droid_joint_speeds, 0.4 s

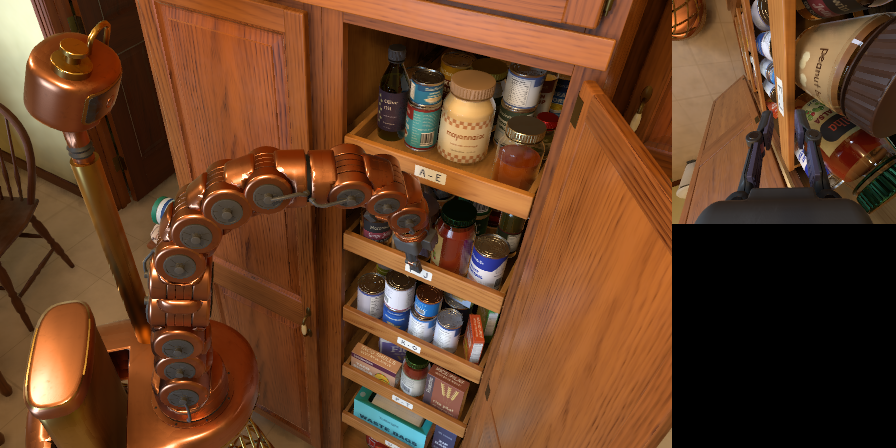R joints 7 4 -1 20 18 24 37, 567 30 1237, 30 22 -93, 66 65 37, 28. Torso joints 644. Camera 197 -753 2085, 17 73 -66, 97 -24 0

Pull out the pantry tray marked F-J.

[-0.07, 0.02, -0.02, 0.04, 0.04, -0.08, 0.00, 0.71, 0.000]
